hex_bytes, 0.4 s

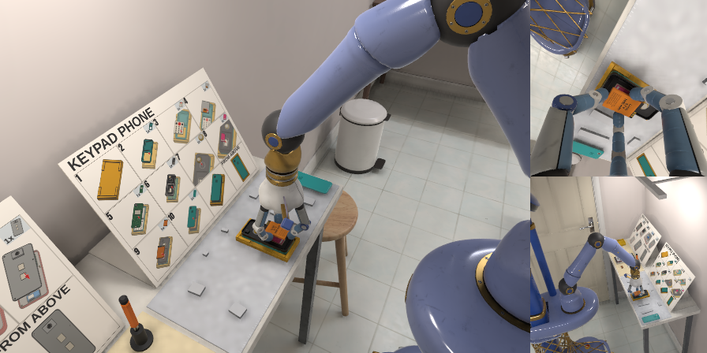R 26 616 543, -1 100 1, -90 -1 43, 37, tips 0 -25 146, 23 14 146, -23 13 146. Base. Camera 1467, -1 65 76, 100 1 0

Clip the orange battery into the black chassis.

8297F18297FE7FD88AD8F800800800800800800800800800800800800
